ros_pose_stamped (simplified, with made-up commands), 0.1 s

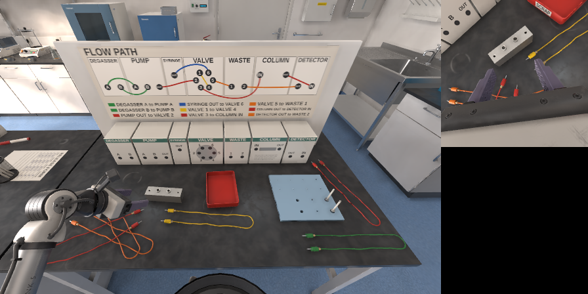R 583 277 153, 57 -34 -75, -51 -86 0, 70. Base. Head 0 41. Camera 255 0 659, 75 0 -66, 0 -100 0
pose: {position: {x: 0.5830, y: 0.2770, z: 0.1529}, orientation: {x: 0.903, y: -0.245, z: 0.342, w: 0.094}}
gripper: {position: 0.0700}
base: {forward: 0.0000, left: 0.0000, turn_left: 0.000}
head: {pan: -0.001, tilt: 0.716}

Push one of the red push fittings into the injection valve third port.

pose: {position: {x: 0.5647, y: 0.3058, z: 0.1197}, orientation: {x: 0.894, y: -0.316, z: 0.300, w: 0.104}}
gripper: {position: 0.0299}
base: {forward: -0.0001, left: -0.0002, turn_left: 0.000}
head: {pan: 0.002, tilt: 0.716}
